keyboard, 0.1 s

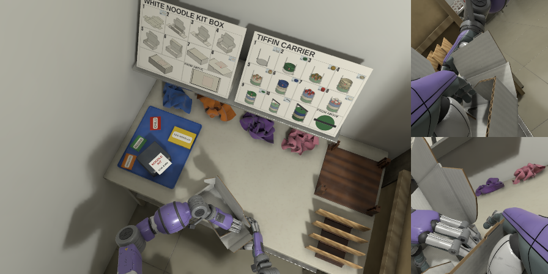R 140 1506 180, -75 50 43, 45 -9 89, 96, tips 18 -19 119, 22 118 115, 4 118 118, -17 121 113. L 78 1517 217, 15 99 6, -91 11 41, 96, tips 13 21 118, 19 -114 118, 4 -107 122, -12 -113 117. Base. Camera 2332, 0 92 39, 100 1 0

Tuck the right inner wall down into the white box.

R> thumb -1 0 0 ring 2 -1 1 L> x2
